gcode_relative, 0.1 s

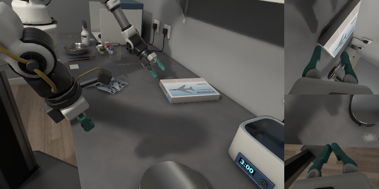R 440 -79 925, 18 32 -93, 87 -50 0, 0. L 455 477 830, 78 -15 -60, 59 -13 80, 49. Camera 660 -346 1215, -28 80 -53, 93 37 7

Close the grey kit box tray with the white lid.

T1 G91 G1 X0.0 Y0.0 Z0.0 A0.0 B0.0 C0.0 S40.0
T2 G91 G1 X-4.0 Y0.7 Z5.9 A0.0 B0.0 C0.0 S57.4
